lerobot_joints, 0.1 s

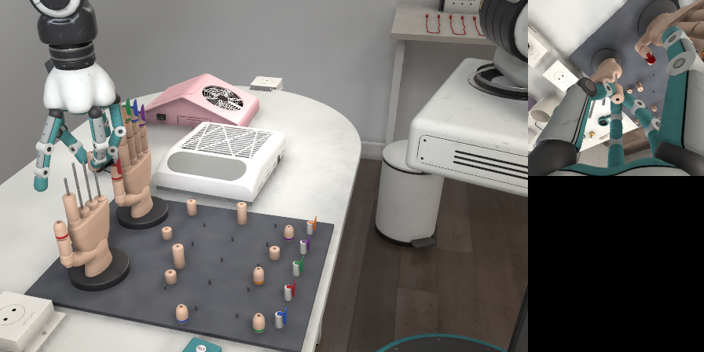R joints -37 48 68 0 64 -158, 596 406 208, 0 0 -100, -96 -26 0, 10, tips 0 -14 145, 89 -29 145, 8 12 146, -6 10 146, -89 -29 146. Torso joints 683. Camera -13 907 598, 44 -74 -50, -86 -51 -1
{"j1.pos": -37.0, "j2.pos": 48.4, "j3.pos": 68.0, "j4.pos": 0.1, "j5.pos": 63.6, "j6.pos": -158.2, "grip.pos": 7, "thumb_x.pos": 0.0, "thumb_y.pos": -13.6, "thumb_z.pos": 145.3, "index_x.pos": 89.2, "index_y.pos": -28.8, "index_z.pos": 144.6, "middle_x.pos": 8.2, "middle_y.pos": 11.8, "middle_z.pos": 146.1, "ring_x.pos": -6.4, "ring_y.pos": 9.6, "ring_z.pos": 145.6, "little_x.pos": -89.1, "little_y.pos": -28.7, "little_z.pos": 145.5, "t1.pos": 683.5}

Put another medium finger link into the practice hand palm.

{"j1.pos": -37.4, "j2.pos": 49.1, "j3.pos": 67.7, "j4.pos": -1.0, "j5.pos": 63.4, "j6.pos": -157.3, "grip.pos": 7, "thumb_x.pos": 0.0, "thumb_y.pos": 13.0, "thumb_z.pos": 125.0, "index_x.pos": 88.8, "index_y.pos": -28.6, "index_z.pos": 144.8, "middle_x.pos": -5.3, "middle_y.pos": -12.8, "middle_z.pos": 126.1, "ring_x.pos": 7.0, "ring_y.pos": -11.2, "ring_z.pos": 128.2, "little_x.pos": -89.5, "little_y.pos": -28.8, "little_z.pos": 145.1, "t1.pos": 683.4}
